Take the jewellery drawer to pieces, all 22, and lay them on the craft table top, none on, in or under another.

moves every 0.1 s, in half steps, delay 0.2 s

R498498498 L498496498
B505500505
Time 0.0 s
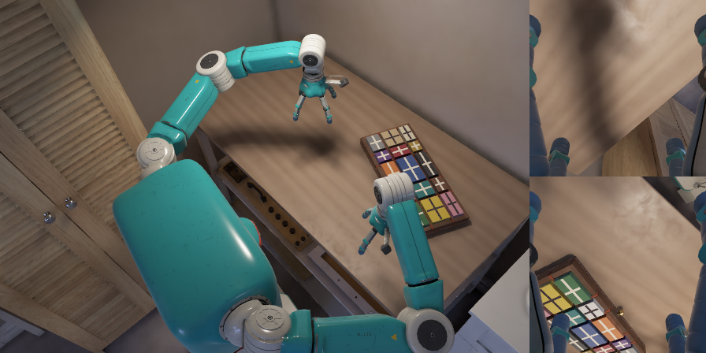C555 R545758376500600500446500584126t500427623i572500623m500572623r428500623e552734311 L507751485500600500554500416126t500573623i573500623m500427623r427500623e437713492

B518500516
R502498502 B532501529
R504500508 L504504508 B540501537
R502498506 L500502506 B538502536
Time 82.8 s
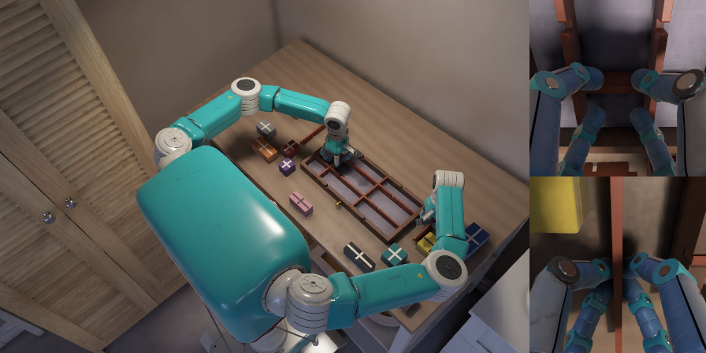C555 R592811412501600500510500600006t500490622i510500622m500510623r490500622e569746343 L523802472500600500489500401033t500523623i523500624m500477624r476500623e454741493

Rt500498500i501500500m500501500r499500500 L498532498t500495500i494500500m500506500r506500500
R500492498t500497500i502500500m500502500r497500500 L498516498t500495500i494500500m500506500r506500500
R500476498t500497499i503500499m500503499r496500499 Lt500495500i494500500m500506500r505500500
R498460498t500492500i509500499m500509499r491500499 L498498498t500495500i494500499m500506499r505500500
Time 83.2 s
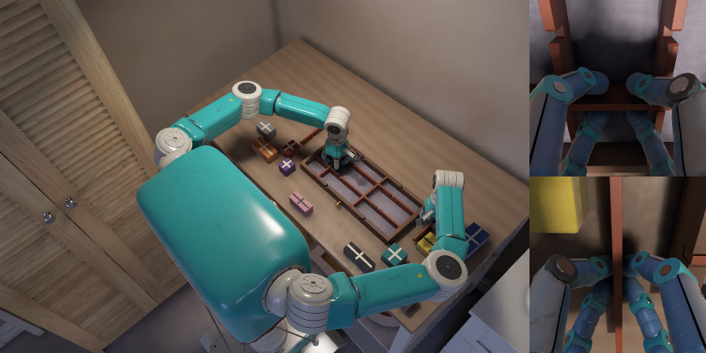C555 R592811412501600500510500600011t500488623i511500623m500512624r489500623e569746343 L523808472500600500489500401022t500518623i518500624m500482624r482500623e454744492

R498450498t500488500i513500499m500513499r488500499 L498496500500500498500t500495500i493500499m500507499r505500500
R498448498t500492501i510500501m500510500r491500501 L500494500t500495500i494500500m500502500r506500500
R492452502m500505501 L500484498i499500500r506500500
R486460507i502500501 L498474498t500497498i495500497m500507497r505500497
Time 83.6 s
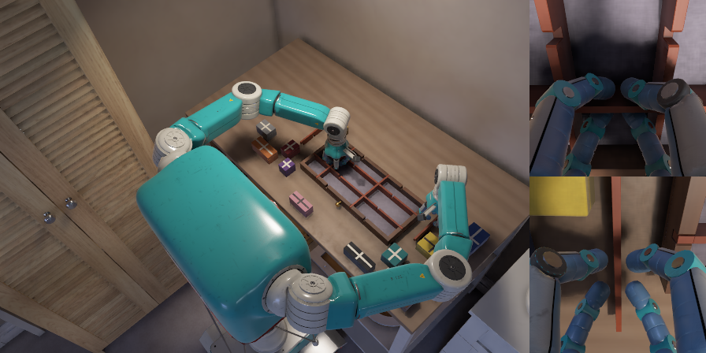C555 R592802411501600500510500600028t500478622i520500622m500520622r480500622e570743342 L523809472501600500489500401011t500512624i512500624m500488624r487500624e454744492

R475476513 L498462500t500492495i487500492m500515492r513500492
R463490524 L498452500t500488492i481500488m500521487r519500487
R451496532 L496444504t500487492i481500488m500520487r519500488
R440496539 L490444510
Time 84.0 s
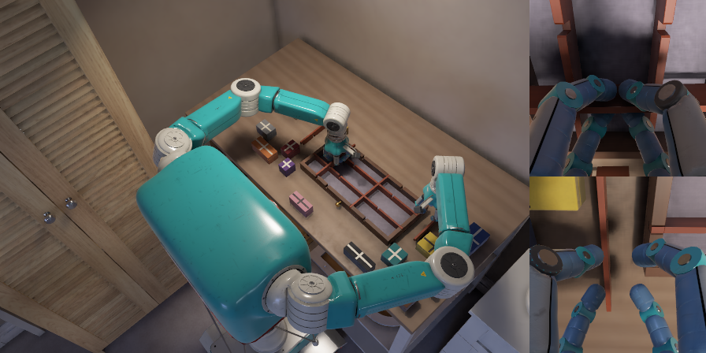C555 R588796414501600500510500600033t500477623i524500623m500523623r477500623e571739343 L523803472501600500489500401008t500510623i510500623m500489623r489500623e454742493

R434496539 L475462525
R434496539 L460482546
R436496541500502500500 L445494565t500489493
R436496541e482500541 L435498575
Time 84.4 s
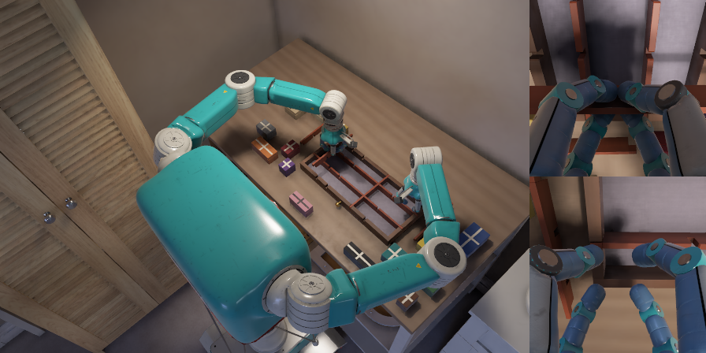C555 R575796422501600500510500600033t500477623i524500623m500523623r476500623e569741349 L519794476501600500489500401006t500510622i510500622m500490623r490500623e451736496

R436496539e482498539 L439502567
R438498539e478502539 L450508552500498500500
R444498537e476504539 L468520536
R448500534e476502537 L479532523
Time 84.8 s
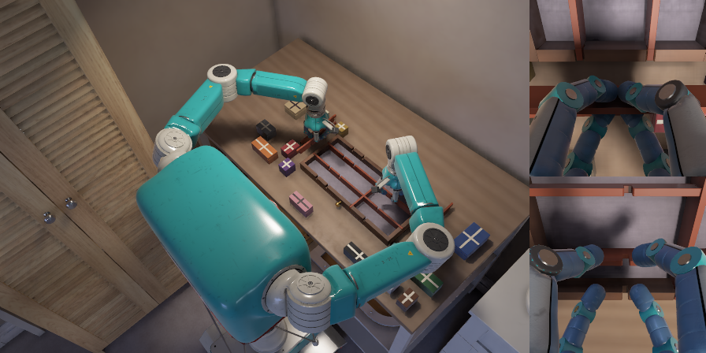C555 R561795432501600499511500599033t500477623i524500623m500523623r476500623e565741358 L507794491501600500490500401006t500510622i510500622m500490623r490500623e437735504

R455508528 L488552511
R465516522 L496564502
R477526515 L500552498
R486530509 L500532498
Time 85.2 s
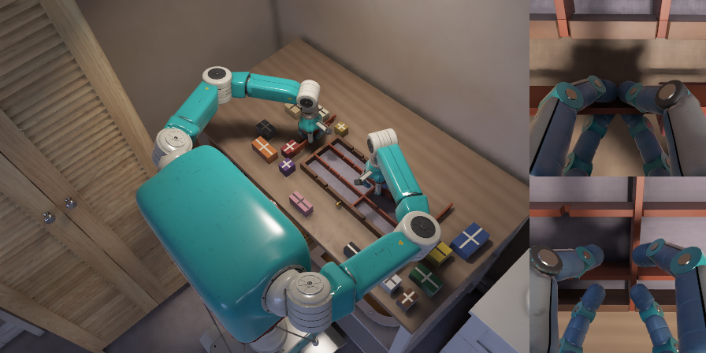C555 R551797439501600499511501599033t500477623i524500623m500523623r476500623e560742367 L503804496501600500490500400006t500510622i510500622m500490623r490500623e432738505

R492518502 L498514498
R496504498 L498502498
R498498498
hold
